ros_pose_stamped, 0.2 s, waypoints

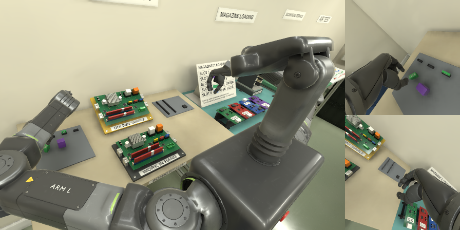R 412 -329 251, 0 0 -100, 100 0 0, 15, tips 15 32 125, 24 61 126, 6 62 125, -10 41 66, -22 39 59. L 592 381 66, 2 4 -100, -44 -90 -5, 10, tips 15 -29 124, 15 -66 125, 6 -43 74, -10 -40 66, -21 -39 59. Camera -52 347 638, 58 -56 -59, -59 -79 16
right_pose: {position: {x: 0.4125, y: -0.3295, z: 0.2508}, orientation: {x: -0.706, y: -0.708, z: 0.002, w: 0.000}}
right_gripper: {position: 0.0146}
right_thumb: {thumb_x: 0.0152, thumb_y: 0.0319, thumb_z: 0.1247}
right_index: {index_x: 0.0236, index_y: 0.0612, index_z: 0.1257}
right_middle: {middle_x: 0.0063, middle_y: 0.0616, middle_z: 0.1251}
right_ring: {ring_x: -0.0101, ring_y: 0.0406, ring_z: 0.0655}
right_little: {little_x: -0.0216, little_y: 0.0394, little_z: 0.0594}
left_pose: {position: {x: 0.5922, y: 0.3807, z: 0.0659}, orientation: {x: -0.974, y: 0.225, z: -0.005, w: 0.023}}
left_gripper: {position: 0.0104}
left_thumb: {thumb_x: 0.0146, thumb_y: -0.0289, thumb_z: 0.1240}
left_index: {index_x: 0.0153, index_y: -0.0656, index_z: 0.1254}
left_middle: {middle_x: 0.0062, middle_y: -0.0430, middle_z: 0.0738}
left_ring: {ring_x: -0.0096, ring_y: -0.0403, ring_z: 0.0660}
left_little: {little_x: -0.0214, little_y: -0.0392, little_z: 0.0591}

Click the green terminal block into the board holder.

right_pose: {position: {x: 0.4122, y: -0.3295, z: 0.2509}, orientation: {x: -0.706, y: -0.708, z: 0.002, w: 0.001}}
right_thumb: {thumb_x: 0.0152, thumb_y: 0.0313, thumb_z: 0.1247}
right_index: {index_x: 0.0243, index_y: 0.0610, index_z: 0.1257}
right_middle: {middle_x: 0.0063, middle_y: 0.0618, middle_z: 0.1251}
right_ring: {ring_x: -0.0101, ring_y: 0.0406, ring_z: 0.0651}
right_little: {little_x: -0.0211, little_y: 0.0390, little_z: 0.0595}
left_pose: {position: {x: 0.5990, y: 0.3775, z: 0.0539}, orientation: {x: -0.973, y: 0.229, z: -0.005, w: 0.023}}
left_gripper: {position: 0.0105}
left_thumb: {thumb_x: 0.0147, thumb_y: -0.0291, thumb_z: 0.1244}
left_index: {index_x: 0.0151, index_y: -0.0654, index_z: 0.1253}
left_middle: {middle_x: 0.0066, middle_y: -0.0433, middle_z: 0.0732}
left_ring: {ring_x: -0.0096, ring_y: -0.0404, ring_z: 0.0661}
left_little: {little_x: -0.0213, little_y: -0.0392, little_z: 0.0592}
